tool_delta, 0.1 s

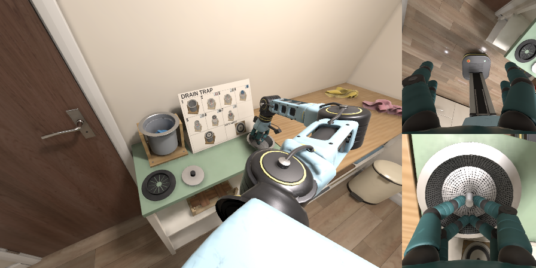R 307 542 566, 0 100 0, -80 0 -59, 8, tips 19 -12 130, 19 13 131, -19 6 128, -19 -6 128. L -404 236 51, 0 100 0, 57 0 82, 112, tips 19 66 131, 19 -66 131, -19 -66 131, -19 66 131. Base. Head -56 41. Camera 567, 0 66 75, 100 0 0

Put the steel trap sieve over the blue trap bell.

R500501482500500500492t500511495i500481491m500488494r500512494 L500500500500500500500 B500500500
